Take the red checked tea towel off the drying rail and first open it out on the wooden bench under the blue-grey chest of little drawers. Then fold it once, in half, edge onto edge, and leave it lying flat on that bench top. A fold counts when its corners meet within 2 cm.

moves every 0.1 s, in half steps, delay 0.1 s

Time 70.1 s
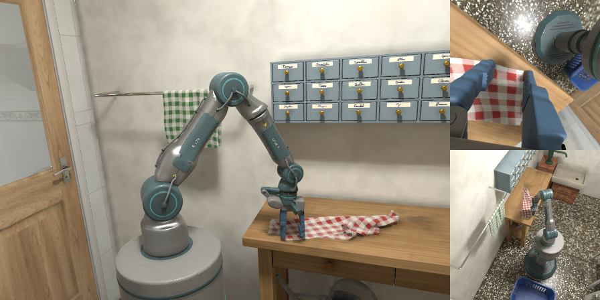C514 R544662535489599500401489499054e501519518

R500508500500500498500
R498506500500500500485
hold
R498504498500500506477
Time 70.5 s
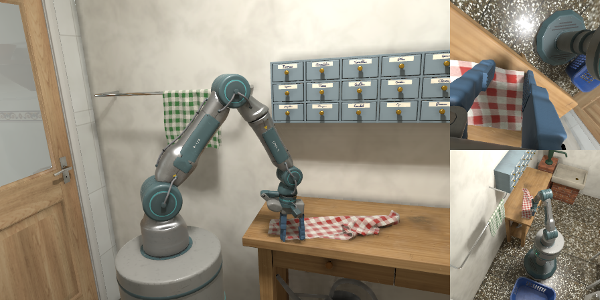C514 R544664535491600500400491499054e502520519

R496504498500500508500
R494504498499500512479
R494504498499500514500
R496504498499500514492
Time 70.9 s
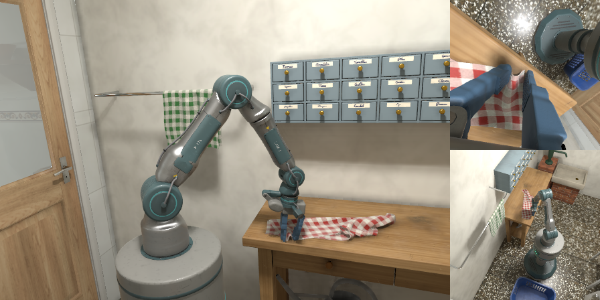C514 R544664535487599500401487500023e503521519

R496504498499500516500
R496504498499500516494
R496504498501500516500
R496504498501500516491
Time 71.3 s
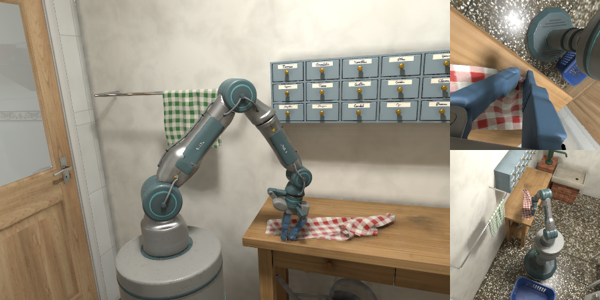C514 R544664535476597500403476500009e507524519

R496504498499500516500
R496504498499500514500
hold
hold
